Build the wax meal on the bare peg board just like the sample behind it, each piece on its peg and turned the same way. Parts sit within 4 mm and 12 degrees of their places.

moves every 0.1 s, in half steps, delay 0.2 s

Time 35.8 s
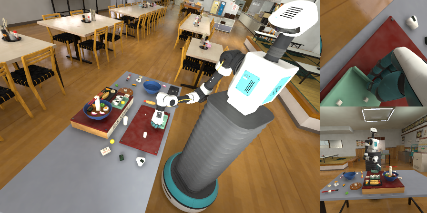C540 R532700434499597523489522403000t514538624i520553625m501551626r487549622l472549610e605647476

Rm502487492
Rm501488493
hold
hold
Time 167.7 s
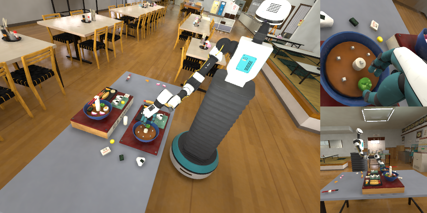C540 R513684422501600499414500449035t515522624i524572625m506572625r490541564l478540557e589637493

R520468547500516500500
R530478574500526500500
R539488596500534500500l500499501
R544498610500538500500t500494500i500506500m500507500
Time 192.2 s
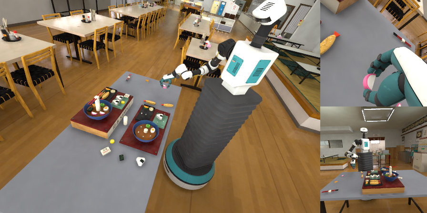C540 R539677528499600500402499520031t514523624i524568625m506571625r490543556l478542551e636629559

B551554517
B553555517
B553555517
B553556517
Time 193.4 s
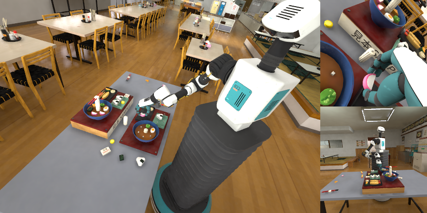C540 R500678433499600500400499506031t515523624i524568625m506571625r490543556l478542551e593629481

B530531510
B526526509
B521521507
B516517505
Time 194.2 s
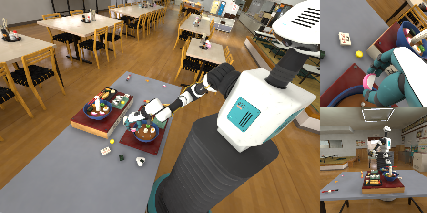C540 R490678401500600500400500502031t515523624i524568625m506571625r490543556l478542551e580628450

hold
hold
hold
hold
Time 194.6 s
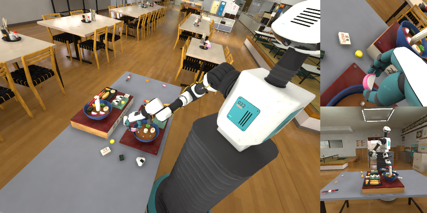C540 R491678401499600500400499502031t515523624i524568625m506571625r490543556l478542551e580629449

hold
hold
R502498498
R510496497500504500500
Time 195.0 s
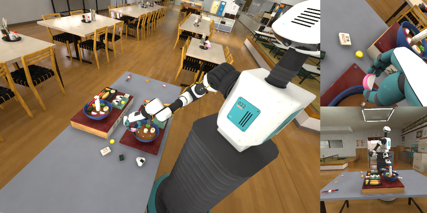C540 R490678401499600500400499502031t514523624i524568625m506571625r490543556l478542551e580629449

R522496495500510500500
R536496492500518500500
R550498493502522500500
R561504491502526500500
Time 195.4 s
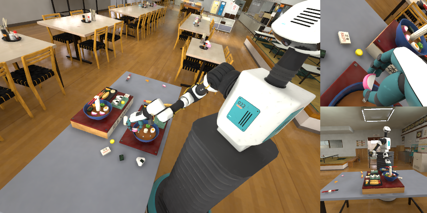C540 R493677401499600500400499506031t514523624i524568625m506571625r490543556l478542551e582629448

R560512493502528500500
R546526492500522500500
R528536493500514500500
R512534497
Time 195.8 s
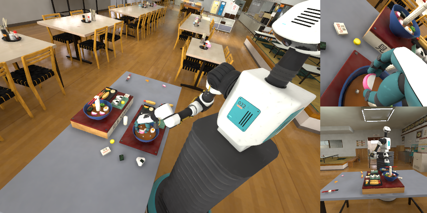C540 R506680400499600500403499526031t514523624i524568625m506571625r490543556l478542551e600638433

R504522498
R500510498
hold
hold
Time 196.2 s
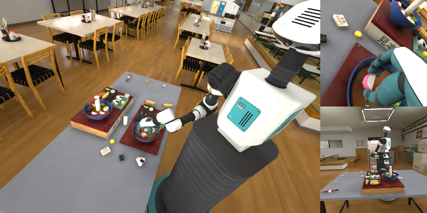C540 R507685400499600500404499528031t514523624i524568625m506571625r490543556l478542551e603639430

hold
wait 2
R496498498
hold
R498498496
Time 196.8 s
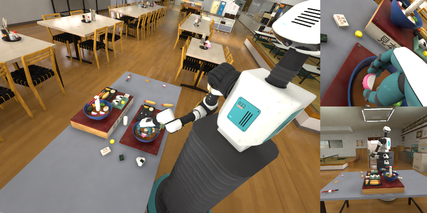C540 R507685399499600500404499528031t514523624i524568625m506571625r490543556l478542551e603639429

hold
hold
hold
R500500498
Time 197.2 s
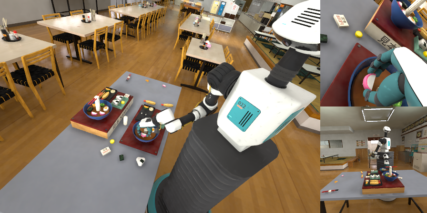C540 R507685399499600500404499528031t514523624i524568625m506571625r490543556l478542551e603639429

R500506498
R500510498
R500510498500502500500
R500510498
R500510498
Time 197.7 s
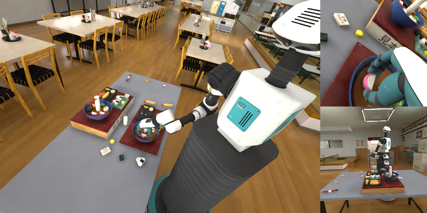C540 R507687399499600500404499528031t514523624i524568625m506571625r490543556l478542551e603639429

R500510498
R498510498
R498506496
hold
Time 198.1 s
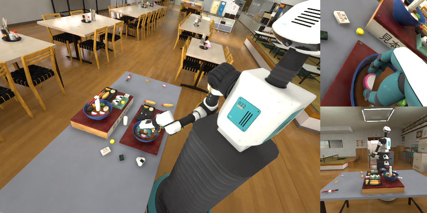C540 R507689400499600500404499529031t514523624i524568625m506571625r490543556l478542551e604639428

hold
R500500498t503515497i499493499
R500496498t501507499i500497500m500496499
R500490498t500499500i500501500m500501500
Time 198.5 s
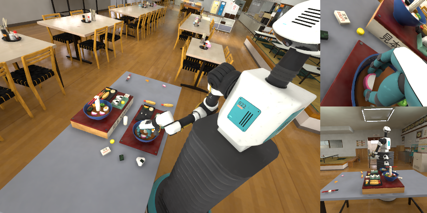C540 R507690399499600500404499529031t513524624i524568625m506571625r490543556l478542551e603639428

R500484496t500497500i500502500m500503500
R500472496t500496500i499505500m500505500
R500464498t501493500i499509500m500507500r500498502l500499501
R498470498m500505500r500498506l500500503
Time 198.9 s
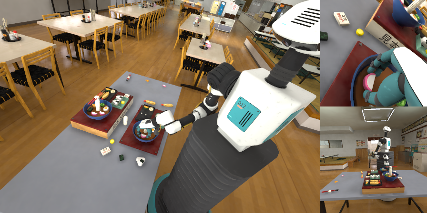C540 R507687399499600500404499529036t514521624i524570626m506574625r490543556l478542551e604639428

Rt501497500m500502500r500500505l500499504
Ri500501500r500499503l500499503
Rr500500502l501498505
hold
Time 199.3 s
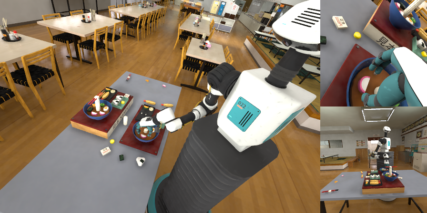C540 R507683399499600500404499529047t514516624i523578625m506578625r491541561l478541555e603639430

R498492496r500500502l501499503
R494480494500502500500r500500502l500500502
R479474487500508500500
R455478478500514500500r499500502
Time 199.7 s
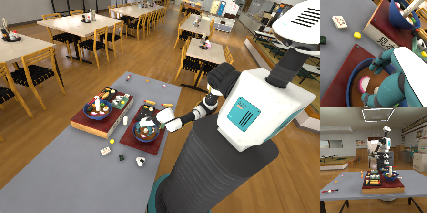C540 R507682399499600500404499529047t515516624i523578626m506578625r491540563l479539559e602639429

R430492466500522500500m500499500
R410506457500528500500r500500502
R398518453502532498500
R396524453502534498500
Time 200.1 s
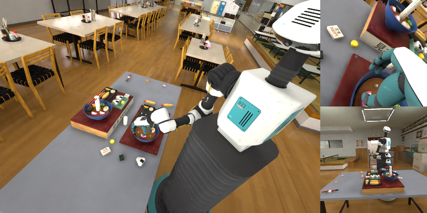C540 R497680395499600500408499540047t515516624i523578626m506578625r490540565l478539560e594644422

R396530453500534500500
R398534455500534500500
R404534457500530500500
R412530459500528502500
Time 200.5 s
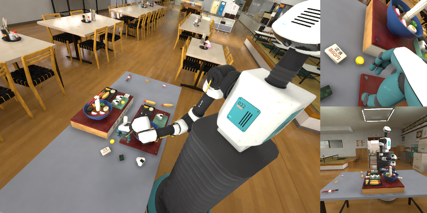C540 R474687385500600500422500562046t515516624i523578626m506577625r490541566l479539560e568649397

R426528466500524502500
R439524471500520502500
R455518480500516500500
R471510486500510500500
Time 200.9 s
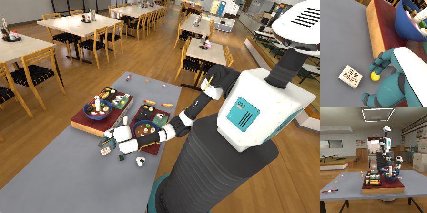C540 R458693378500600500434500575046t515516624i523578626m506577625r490541566l479539560e551644385

R484504493
R496500496500502502500
hold
hold
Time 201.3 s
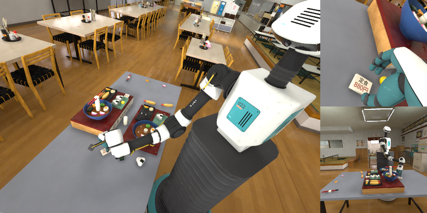C540 R453695376500600500437500578046t515516624i523578626m506577625r490541566l479539560e546641381

hold
hold
hold
R504496502
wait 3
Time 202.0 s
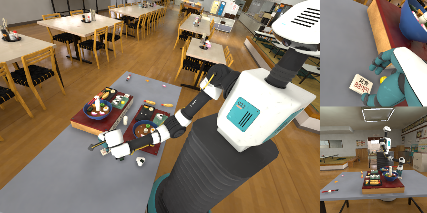C540 R453695376500600500437500578046t515516624i523578626m506577625r490541566l479539560e546641381

R504510500
R504526500
R504540500
R502542500500498500500
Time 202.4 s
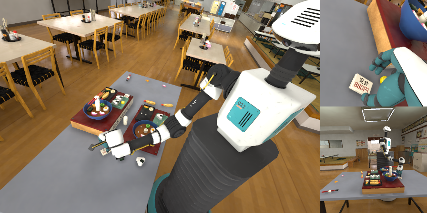C540 R454698376500600500437500578046t515516624i523578626m506577625r490541566l479539560e546641381

R502534500
R502522500
R502508498
hold
